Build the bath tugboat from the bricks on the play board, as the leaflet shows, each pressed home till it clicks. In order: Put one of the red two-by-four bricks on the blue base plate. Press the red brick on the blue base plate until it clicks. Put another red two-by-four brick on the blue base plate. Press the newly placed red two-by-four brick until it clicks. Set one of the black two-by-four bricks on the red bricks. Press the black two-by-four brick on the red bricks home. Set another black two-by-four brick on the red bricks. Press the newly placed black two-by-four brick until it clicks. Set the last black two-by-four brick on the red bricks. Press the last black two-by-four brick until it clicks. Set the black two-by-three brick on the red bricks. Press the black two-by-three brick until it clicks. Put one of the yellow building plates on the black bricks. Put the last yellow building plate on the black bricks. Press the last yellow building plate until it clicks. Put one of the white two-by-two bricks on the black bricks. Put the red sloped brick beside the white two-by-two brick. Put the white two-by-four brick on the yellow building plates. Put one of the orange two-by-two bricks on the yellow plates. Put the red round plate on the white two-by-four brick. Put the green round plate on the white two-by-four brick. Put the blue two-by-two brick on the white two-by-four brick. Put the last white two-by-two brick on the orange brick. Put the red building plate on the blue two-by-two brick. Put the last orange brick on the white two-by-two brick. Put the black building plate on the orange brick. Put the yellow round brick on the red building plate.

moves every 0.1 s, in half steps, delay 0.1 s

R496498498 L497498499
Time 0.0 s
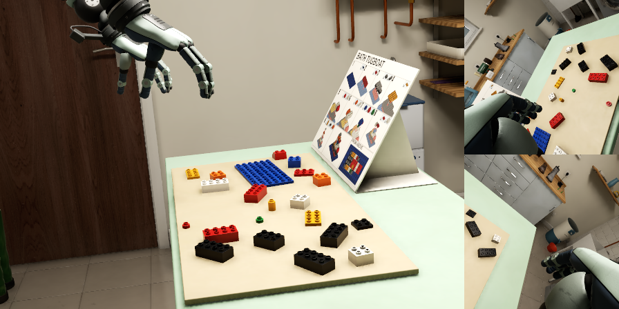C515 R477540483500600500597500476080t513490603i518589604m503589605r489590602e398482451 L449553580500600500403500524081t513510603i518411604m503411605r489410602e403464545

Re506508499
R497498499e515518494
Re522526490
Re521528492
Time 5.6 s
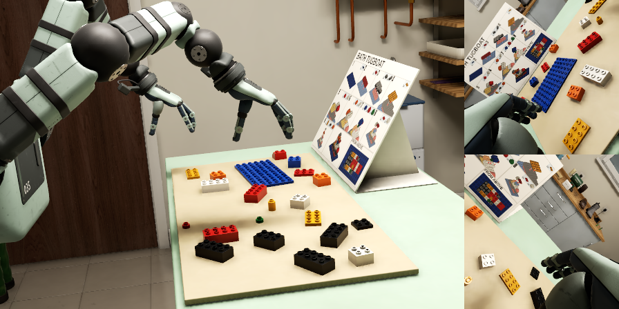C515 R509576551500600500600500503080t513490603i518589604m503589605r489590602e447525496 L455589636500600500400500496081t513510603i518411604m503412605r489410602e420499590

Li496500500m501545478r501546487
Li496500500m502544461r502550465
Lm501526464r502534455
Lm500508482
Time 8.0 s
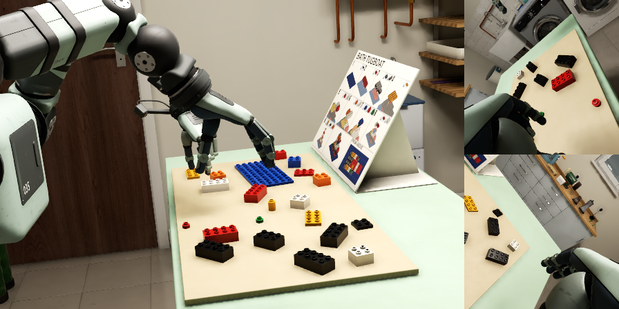C515 R496567469500600501598500518080t513490603i518589604m503589605r489590602e422520420 L477596563500600500443499582028t513489604i513433605m505463562r492466556e426502564

R480494394498494501500 L527512411499536498500e520512507
R481494391 L525514412500538500500e527516510
R480496394500496500500 L523516413500536500500e533524504
R482502404500494500500 L522520418499534498500e538530499
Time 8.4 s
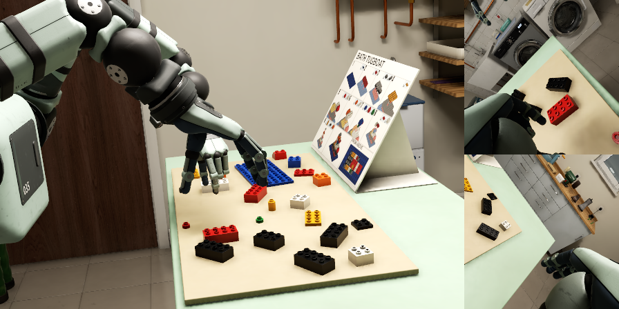C515 R492566449500600500598500521080t513490603i518589604m503589605r489590602e415527411 L483599546499600501464499593028t513489604i513433605m505463562r492466556e429504565

R485510426 L518524432499528498500e539532503
R488518456498498501500 L513526458497518499500
R492520479 L508524482
R494512494 L502514496
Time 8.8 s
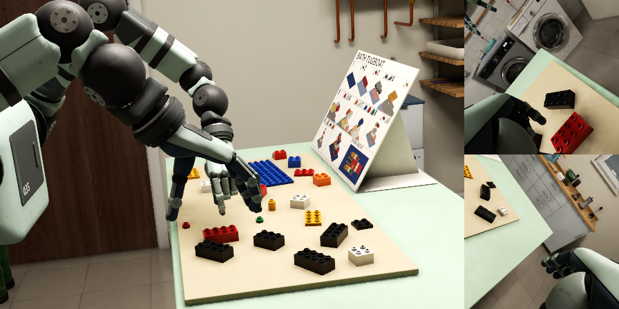C515 R490570434500600500597500524080t513490603i518589604m503589605r489590602e409536404 L487605533500600500481500598028t513489604i513433605m505463562r492466556e437511565

L497504499500500500500
hold
hold
R499498503
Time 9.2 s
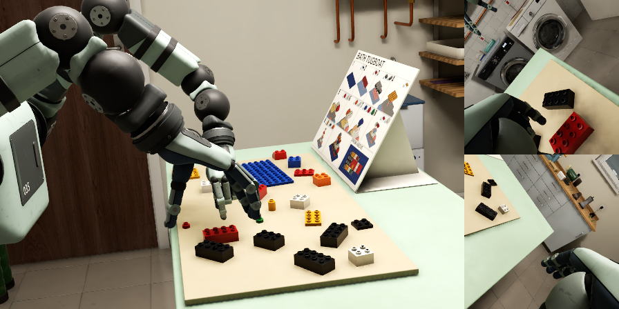C515 R489570434500600500597500524080t513490603i518589604m503589605r489590602e408537404 L487605532500600500481500598028t513489604i513433605m505463562r492466556e437512565

hold
R499496505 L499498505
L497498506
hold
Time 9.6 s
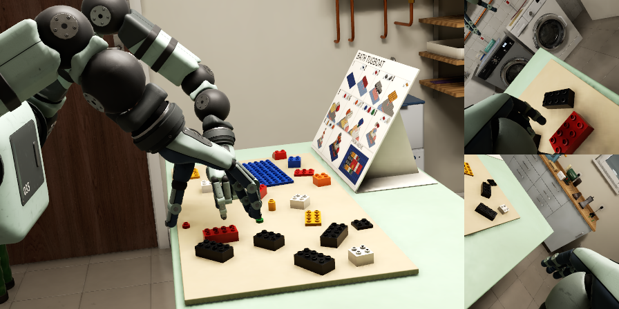C515 R490570434500600500597500524080t513490603i518589604m503589605r489590602e408537404 L487605533500600500481500598028t513489604i513433605m505463562r492466556e437512565

hold
L497500499
L495512496
L495524491
L496538489e518518499
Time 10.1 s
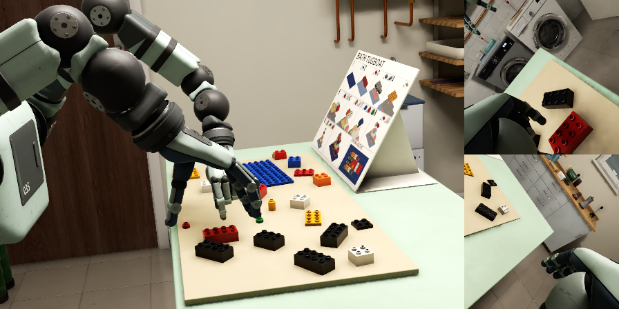C515 R490570434500600500597500524080t513490603i518589604m503589605r489590602e409537404 L486606533500600500481500598028t513489604i513433605m505463562r492466556e438512565

L496546489e523522508
L496538493e520520507
L497526499
L496514500
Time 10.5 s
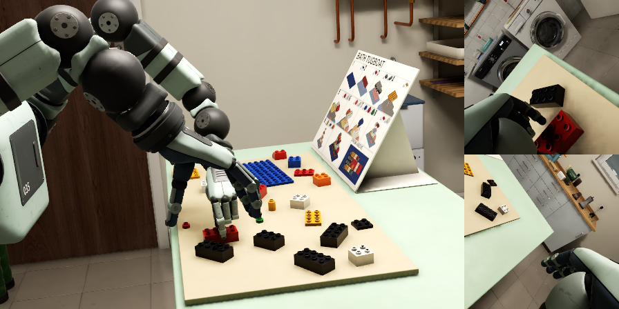C515 R490570434500600500597500524080t513490603i518589604m503589605r489590602e409537404 L486615530500600500481500598028t513489604i513433605m505463562r492466556e442516565

hold
hold
hold
L499498503t500496500i500504500
Lt500494500i500505500
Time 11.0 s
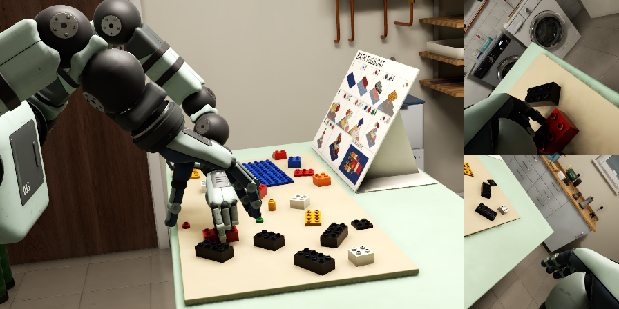C515 R490570434500600500597500524080t513490603i518589604m503589605r489590602e408537404 L486617530500600500481500598028t513489604i513433605m505463562r492466556e442517565

Li500505500
Lt500495500i500505500
Lt500496500i500505500
Lt500496500i500505500
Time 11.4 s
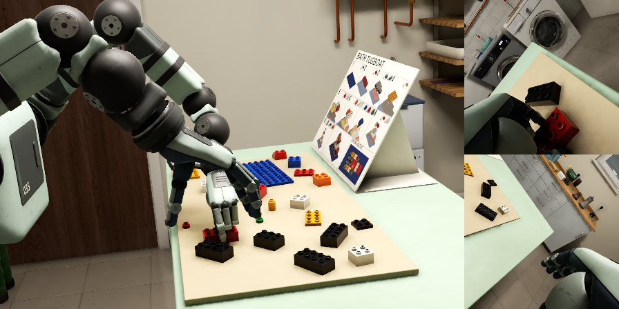C515 R490570434500600500597500524080t513490603i518589604m503589605r489590602e408537404 L486617530500600500481500598019t513483605i513439606m505463562r492466556e442517565

Lt499500500i500502500
Lt500492499i501509498m500500499r500500499
Lt500499500i500502500m499500500
Lt500497499i500503499
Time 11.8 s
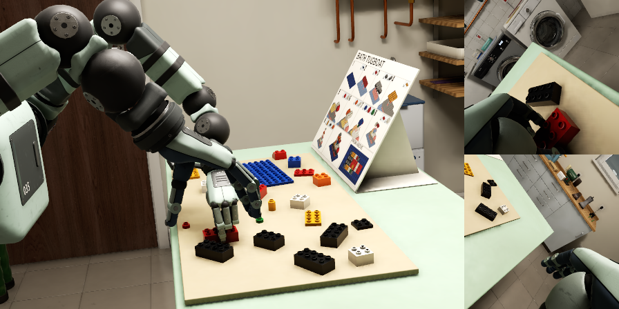C515 R490570434500600500597500524080t513490603i518589604m503589605r489590602e408537404 L486616530500600500481500598016t513482605i513442606m505463562r492466556e442517565

Lt500491498i500509498m500500498r500500499
Lt501483496i502516495r500500497
Lt501482495i502518494m500500497
Lt501484496i502515495m500500497
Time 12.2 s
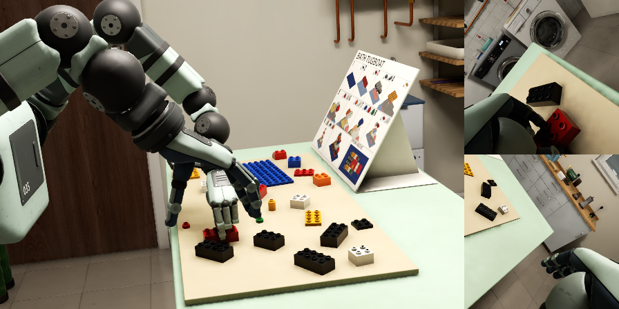C515 R490570434500600500597500524080t513490603i518589604m503589605r489590602e409537404 L486616530500600500481500598013t513479604i513445605m505463561r492466554e442517565

L496478500t501487497i501511497r500500498
L495436499t501489498i501509498m500500497r500500498
L496426498t501492498i501507498r500500498
L496458500t500494499i500506499m500500497r500500498
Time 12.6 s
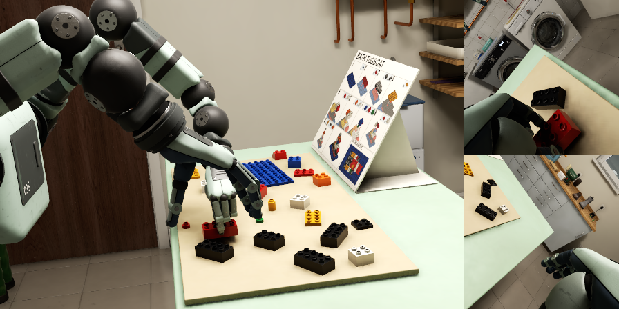C515 R490570434499600500597500524080t513490603i518589604m503589605r489590602e409537404 L486610530500600500481500598012t512479604i513445605m505463558r492466551e439513565

Lt500496499i500505499r500499498
Lt500497499i500504499r500499499
Lt501497499i501504499m500501501r500499501
Li501503499m500501502r500500502
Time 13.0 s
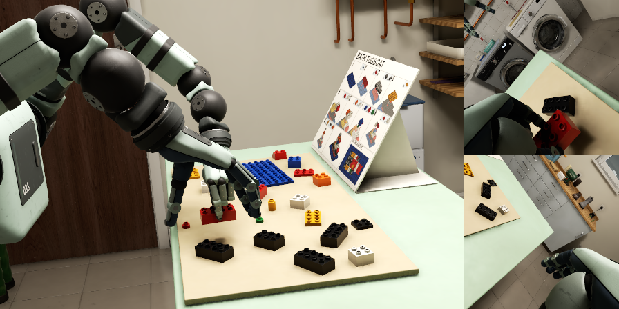C515 R490570434500600500597500524080t513490603i518589604m503589605r489590602e409536404 L486605529500600500481500598016t512481604i512443605m505463555r492465549e437511566

L498496504500498500500t501494499i501505499m500501503r500500503
L501484513500496500500t500490498i501510497m500500501r500500501
L504474528500490500500t501484497i502516496m500499499r500500499
L509478548500478500500t502480495i503520494m500500497r500500498
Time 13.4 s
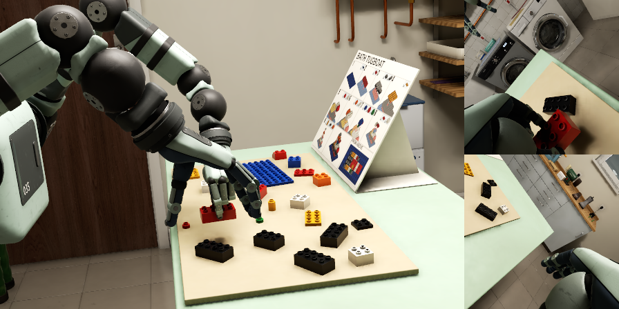C515 R490570434500600500597500524080t513490603i518589604m503589605r489590602e408537404 L486604530500600500480500598016t513482604i513442605m505464558r492465551e436510567

L514486564500468500500t502479495r500500498
L519492572499462498500t501481495i502519494m500500498r500499498
L521498576500460500500t501483496i501517495m500499498
L518502575500462500500t501485497i501515496r500499498
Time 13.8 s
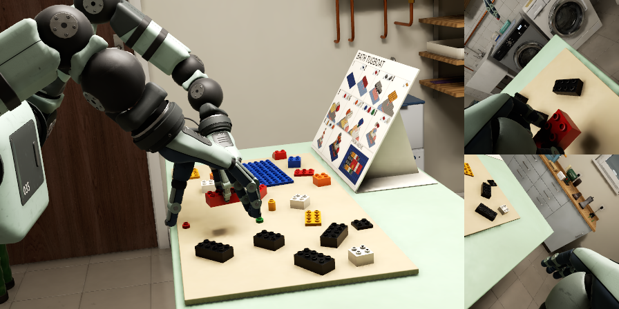C515 R490570434500600500597500524080t513490603i518589604m503589605r489590602e408537404 L489601543500600500459500591015t512481604i513443606m505463555r492465549e433506572

L517502573502462499500t501488498i502513497m500499498
L517504573502462499500t501490498i502511497
L518504571500462500500t501492499i502509498
L519504572500462500500t501493499i501507499m500500501r500500501
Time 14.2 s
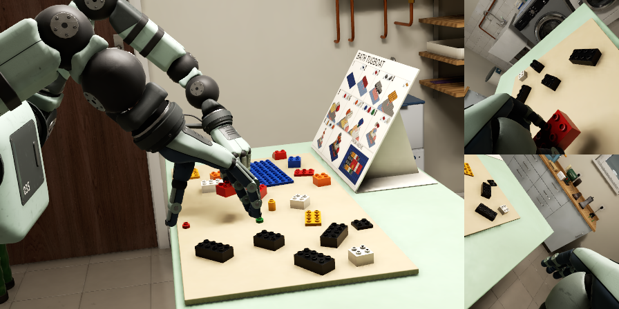C515 R490570434500600500597500524080t513490603i518589604m503589605r489590602e409537404 L493601559500600500435500576017t512482605i512443606m505462553r492464547e431505578

L520504571500462500500t500494499i500506499m500501503r500501502
L520504571500460500500i500505499m500501504r500501503
L519502570500462500500t500495499r500501503
L519504572502462499500t500496499i501504499m500500503r500501503
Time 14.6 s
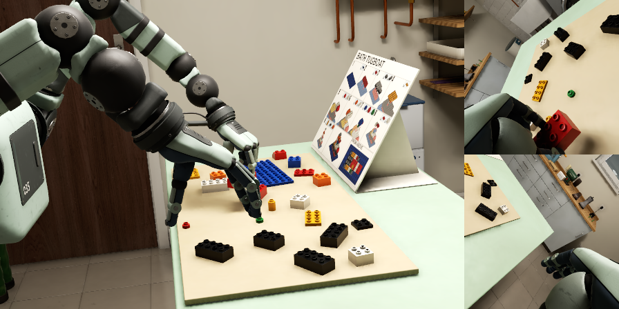C515 R490570434500600500597500524080t513490603i518589604m503589605r489590602e409537404 L498603574499600500416500554017t512482605i512442606m506463555r492465549e431505582

L517506573502462499500m500500503
L517504573500460500500t501494499i501505499r500500502
L520504574500460500500t501490499i501509498r500500501
L519504570500462500500t501486497i502514496m500500498r500500499
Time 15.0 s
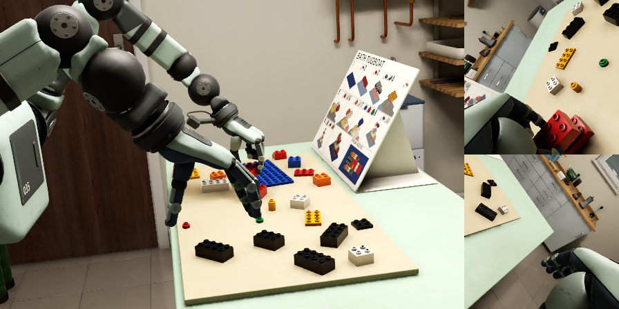C515 R490570434500600500597500524080t513490603i518589604m503589605r489590602e408537404 L502604589499600500404499527017t512483605i513442606m506463559r492466552e432506585

L518504571502462499500t501483496i502517495r500500498
L517506569502462499500t501485497i502515496m500500497
L518506568499462498500t501487497i502514496m500500497r500500498
L517512569500462500500i502513497r500500498
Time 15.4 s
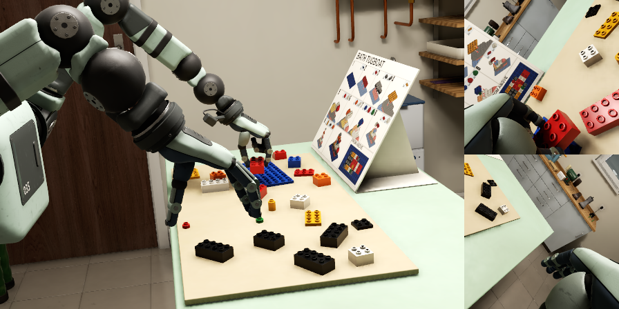C515 R490570434500600500597500524080t513490603i518589604m503589605r489590602e408537404 L507605606500600500400500495016t512481605i512443605m506463556r492466550e435509589

L513520566500464500500t501489498i502512497m500500498
L510526550502476499500t501490498i502511497m500499498r500499498
L505524529502490499500
L503514512t501491498i501510497
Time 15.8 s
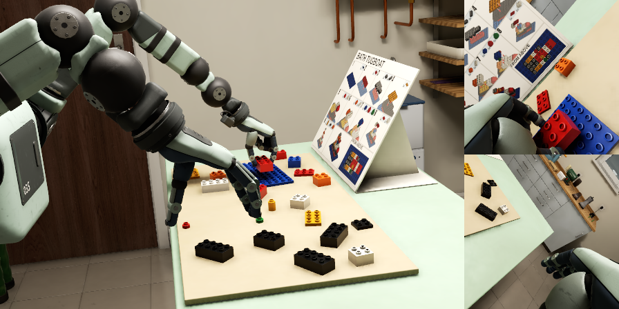C515 R490570434500600500597500524080t513490603i518589604m503589605r489590602e408537404 L510609618500600500403500474016t512482605i513442606m506463554r492465548e438513591

Lt501488498i501511497r500499499
Lt501485497i501514496
L497498499t501482496i502517495
hold
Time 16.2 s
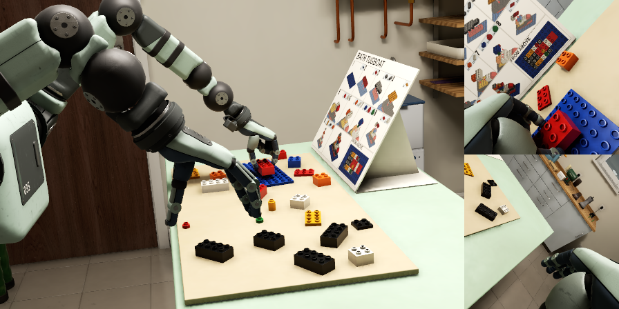C515 R490570434500600500597500524080t513490603i518589604m503589605r489590602e408537404 L510611619500600500404500474017t512482605i513443605m506462553r492464547e439515592

Lt501483496i502516496
L497500499t501484496i502515496
Lt501486497i502514496
L497498499t501488498i502512497
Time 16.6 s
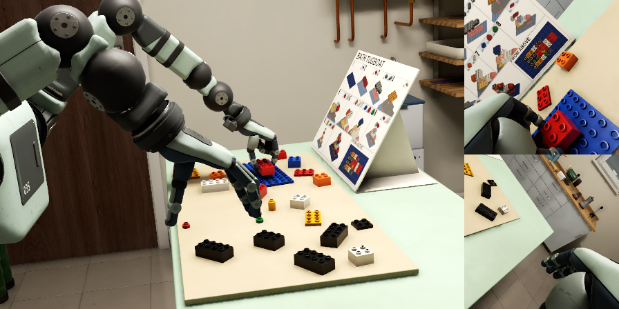C515 R490570434500600500597500524080t513490603i518589604m503589605r489590602e408537404 L510611619500600500404500474016t512482605i512443605m506462553r492464547e439515592

Lt501490498i502510497
Lt501492498i502508498
Lt501492499i501507499m500500501r500500501
L499504503497498499500t501490498i501509498m500500502r500501502
L503510505t501486497i501514496
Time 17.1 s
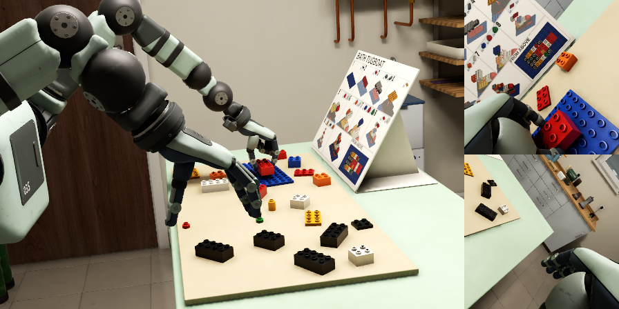C515 R490570434500600500597500524080t513490603i518589604m503589605r489590602e408537404 L510611619500600500404500474017t512482605i513443605m506462553r492464547e439514592

L503510505497498499500t501485497i502515496m499500500r499500500
L502504503499498498500t501487497i502513496m500500499r500499499
Lt501488498i502512497
Li501511497
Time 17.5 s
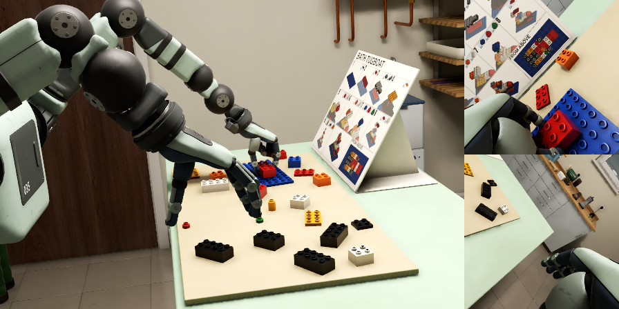C515 R490570434500600500597500524080t513490603i518589604m503589605r489590602e408537404 L511613620500600499404500472017t512482605i513443605m505462554r491464548e440516593

Lm500500499r500500499
L498500501i502511497
L498502501t501489498i502510498
L498504501
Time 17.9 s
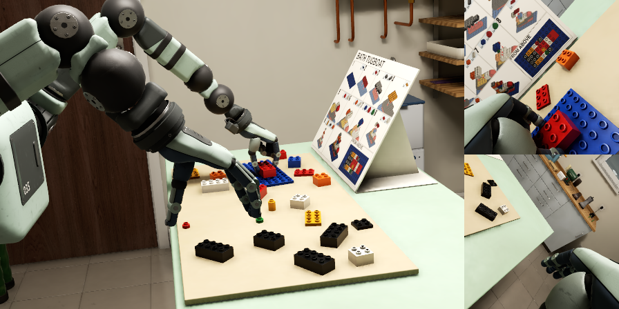C515 R490570434500600500597500524080t513490603i518589604m503589605r489590602e408537404 L511613620501600499404500472017t512482605i513443605m505462553r491464547e440516593

L498504501t501490498i501509498
L500504500i500507498m500500501r500500501
Lt501494499i500503499
Lt501495499i500502499m500501502r500501502
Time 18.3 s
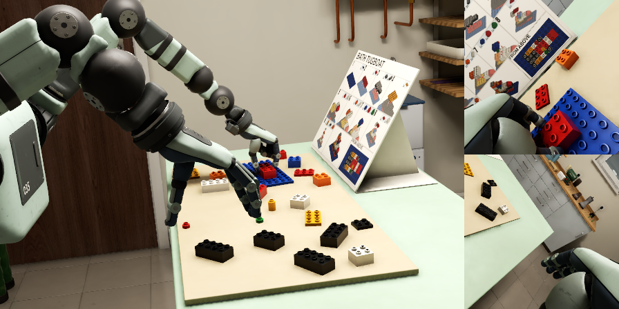C515 R490570434500600500597500524080t513490603i518589604m503589605r489590602e408537404 L511613619501600499404501472014t512480604i513445605m506462553r491464547e441516593

L497504502t501493499i501505499m500501502r500501502
Lt501491498i501508498m500500501r500500501
Lt501487497i502512497m500500499r500500499
Lt501489498i501510498m500500499r500500499
Lt500498500i500501500m500501503r500501503
Lt500507500i500491500m499501506r500501505
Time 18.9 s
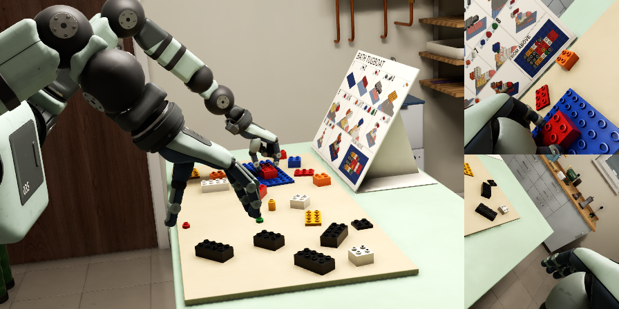C515 R490570434500600500597500524080t513490603i518589604m503589605r489590602e409537404 L511613619501600499404501472012t513478604i513444605m506463555r491465548e441516593

Lt500510500i500489500m499501507
Lt500509500r500501504
Lr500501503
hold
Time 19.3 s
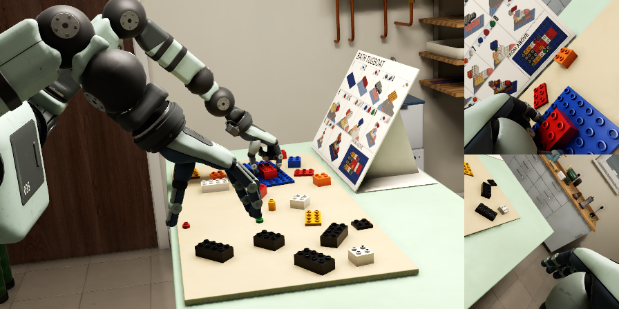C515 R490570434500600500597500524080t513490603i518589604m503589605r489590602e409537404 L511614620500600499404500472025t513487604i513434605m505464562r491466553e441517593

Lr500500501
L498494501
L498486501
L498478501
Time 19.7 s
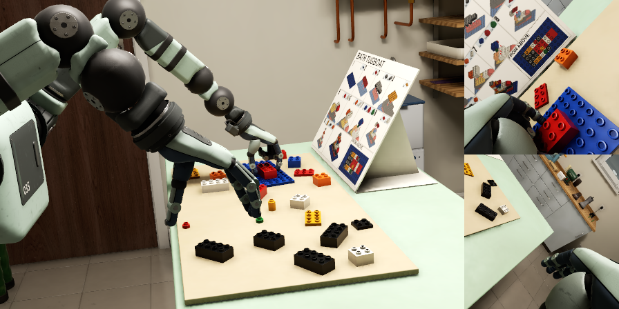C515 R490570434500600500597500524080t513490603i518589604m503589605r489590602e408537404 L511614619501600499404500472028t513489604i513433605m505464562r491466555e441516593

L498474501
L497478499
L498486501
hold
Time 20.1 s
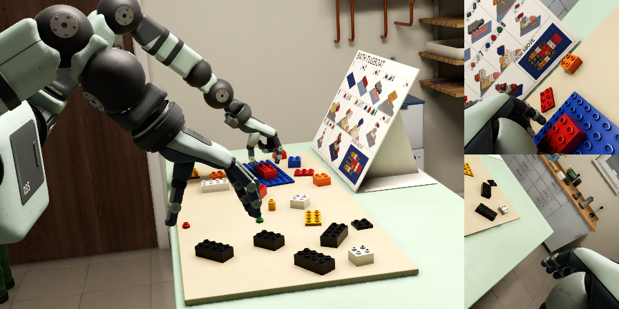C515 R490570434500600500597500524080t513490603i518589604m503589605r489590602e408537404 L511609619501600499404500472028t513489604i513433605m505464562r491466555e438514592

hold
hold
Lt500496500i500503500
Lt500493500i500507500
L498500501501500502500t500490500i500510500
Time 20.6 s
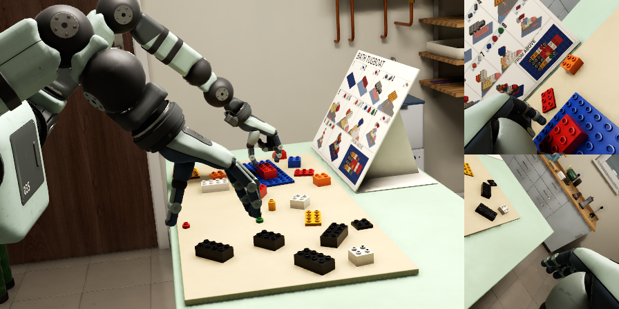C515 R490570434500600500597500524080t513490603i518589604m503589605r489590602e408537404 L511608619501600499404500472024t513486604i513436605m505464562r491466555e438514592

L500500500t500489500i500511500
Lt500489500i500511500
Lt500490500i500506500
L498504501t500497500i500505500
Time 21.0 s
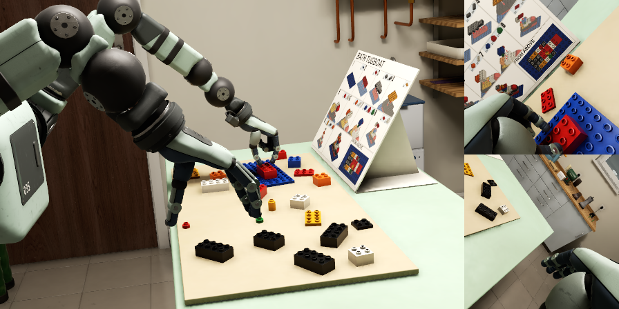C515 R490570434500600500597500524080t513490603i518589604m503589605r489590602e408537404 L511609619500600499404500472005t513474605i513448605m505464562r491466555e439514592

L498508501t499497500i500504500
L498510501t500498499i500504499
L498510501t500491497i501509497m500499499r500500498
L498512501t500498500i500501500m500499500r500499500
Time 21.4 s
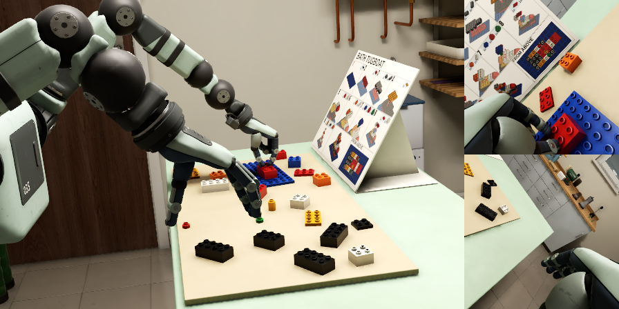C515 R490570434500600500597500524080t513490603i518589604m503589605r489590602e408537404 L511610620500600500404500472001t513471604i513452605m505464562r491466555e439515592

L496516500t500496499i501504499
L496518500t501492497i502509497m500500498r500500498
L496522500t501486495i503514494
L497524502501502502500t501490496i502510495m500500497r500500498
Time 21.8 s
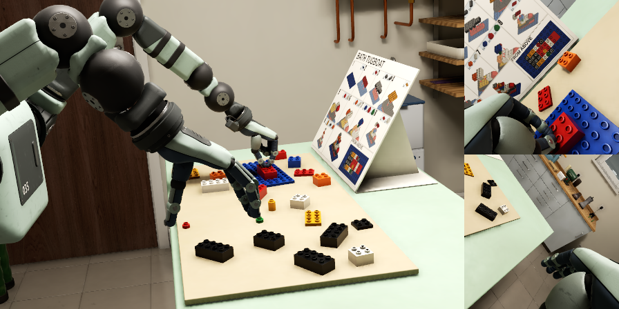C515 R490570434500600500597500524080t513490603i518589604m503589605r489590602e409537404 L511611619501600500404501472000t514465602i515458603m505463561r491466554e440515592

L496524500501502502500m500500497r500500498
L494524501t502500501i497501500r500500498
L493520504t502506503i497496502m500500497r500500498
L496506505r500500498
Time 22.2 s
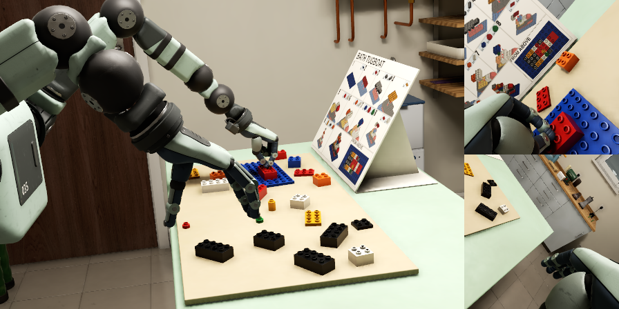C515 R489570434500600500597500524080t513490603i518589604m503589605r489590602e409536404 L512612619501600500404501473000t510459599i516463601m505463558r491466551e441516592

L497490506r500499499
L499478505r500499499
L498470501i499496502
L497476499t504509504i498489504m500501506r500501505
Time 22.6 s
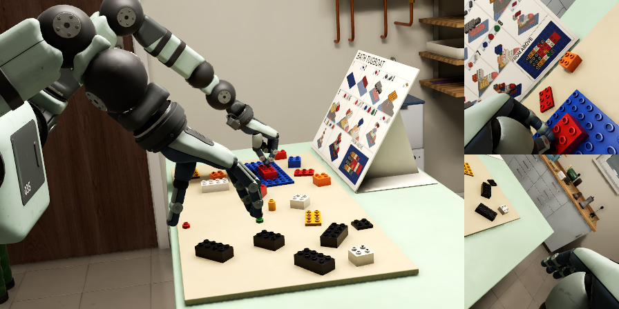C515 R490570434500600500597500524080t513490603i518589604m503589605r489590602e409537404 L512609620500600500404500472000t508461601i515462602m505463556r491465550e439514592

L497498499r500501505
L498508501m500500505
Lt504504501r500500502
Lt502501500
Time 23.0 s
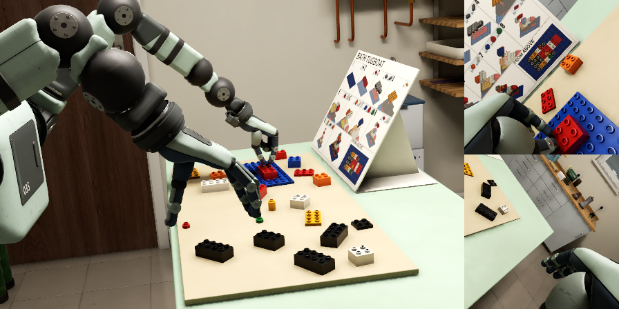C515 R490570434500600500597500524080t513490603i518589604m503589605r489590602e408537404 L512609619500600500404500472000t511469604i513452605m505464562r491466554e439514592

hold
Lt501501500
L498494501t500505501i499496500
L499488503t500508501i499492500
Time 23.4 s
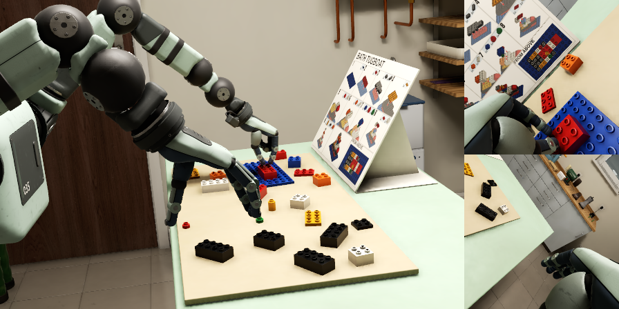C515 R490570434500600500597500524080t513490603i518589604m503589605r489590602e408537404 L511608619500600500404500472001t513471604i513451606m505463562r492466555e439514592

L499480503t500510500i499490500
L498472501t500511500i500488500
L495468491500504500500t500512500i500488500
L491468477500510500500t500510500i500491500
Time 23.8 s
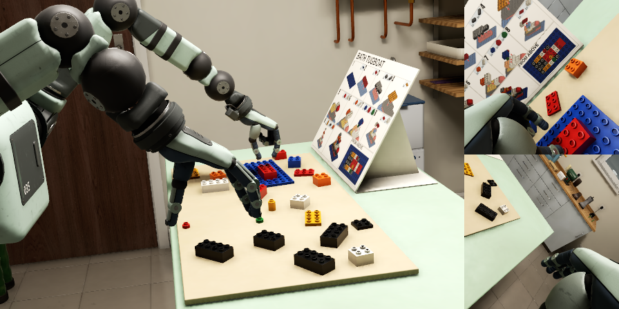C515 R490570434500600500597500524080t513490603i518589604m503589605r489590602e408537404 L512604619500600500404500473017t512481605i513440606m505463562r492466555e437512591

L488478459500520500500
L485492442500532500500
L483504434500538500500t500501500
L483510434500538500500
